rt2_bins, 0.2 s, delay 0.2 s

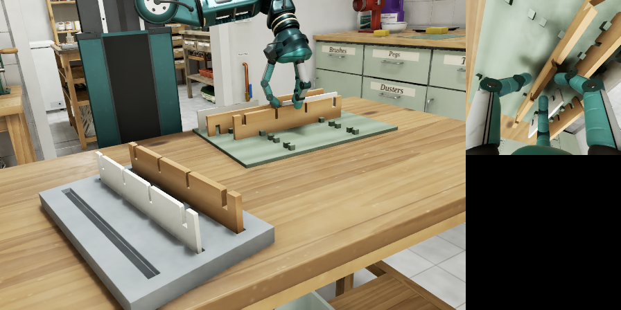R 150 348 77, 0 0 -100, -98 -18 0, 44, tips 0 -31 152, 26 15 152, -26 15 152. Base. Camera 976 -11 289, -90 23 -36, 27 96 -6

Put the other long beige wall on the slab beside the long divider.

0 128 128 122 128 128 128 176 128 128 128 128 128 128 128 128 128 128 128 128
